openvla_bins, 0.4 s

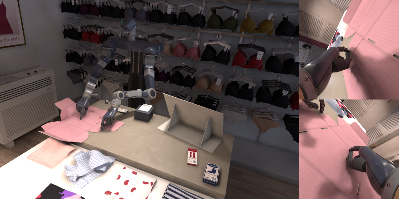R -510 124 1623, -16 95 27, -19 24 -95, 0, tips 33 78 94, 29 111 121, 5 41 64, -9 37 59, -22 37 55. L -281 197 1485, 11 98 14, 56 -18 81, 0, tips 32 -78 95, 29 -110 121, 5 -40 64, -10 -37 59, -22 -38 55. Base. Camera 820, 7 -91 -41

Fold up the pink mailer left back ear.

128 128 128 128 128 128 0 128 128 128 128 127 129 128 128 128 128 128 128 128 128 128 121 131 133 138 125 141 0 128 128 128 128 128 128 128 128 128 128 128 128 128 128 128 128 128 128
